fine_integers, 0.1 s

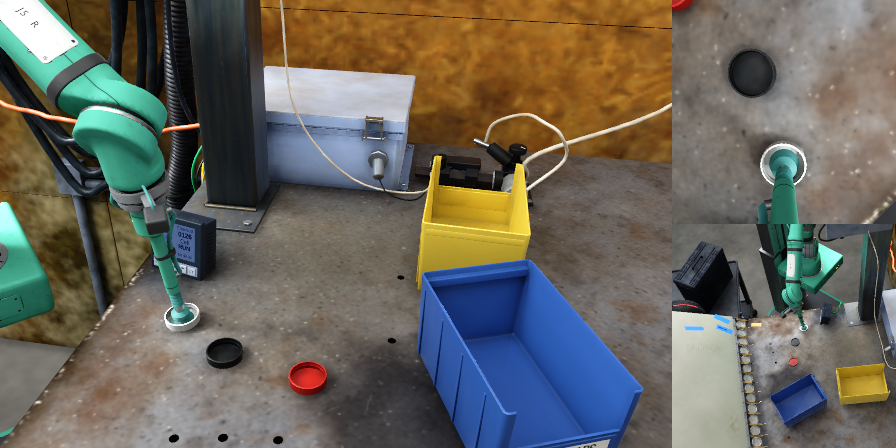R 312 -372 903, 13 2 -99, -99 -1 -13, 0. Camera 90 -1052 1473, 50 70 -51, 82 -58 1
31155,-37245,90282,-21587,21307,-1172,0

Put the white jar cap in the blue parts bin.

31065,-37186,89643,-21596,21310,-1203,0
